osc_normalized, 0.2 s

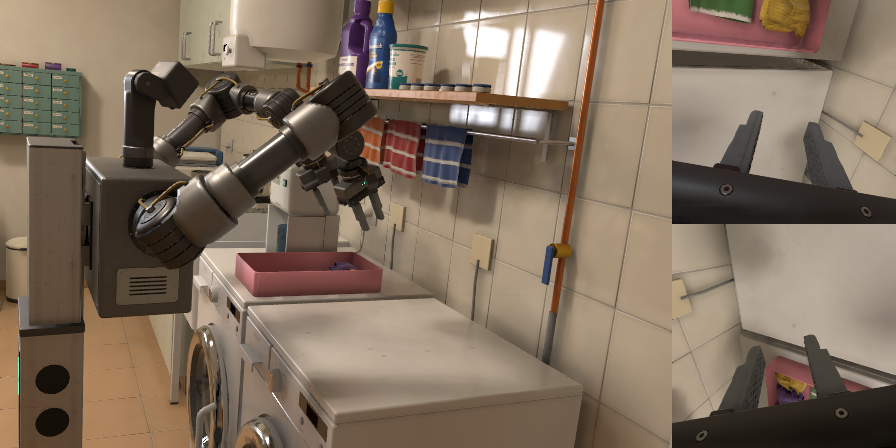R 574 -91 1111, 49 10 -87, -85 -16 -50, 39. L 573 109 1110, 49 -8 -87, 86 -14 50, 41. Base. Camera -192 -1417 1375, 44 88 -18, 90 -44 8

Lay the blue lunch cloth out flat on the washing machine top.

[-0.001, 0.004, -0.002, 0.000, 0.000, 0.000, 0.29, 0.000, 0.000, 0.000, 0.000, 0.000, 0.000, 0.25, 0.000, 0.000, -0.084]
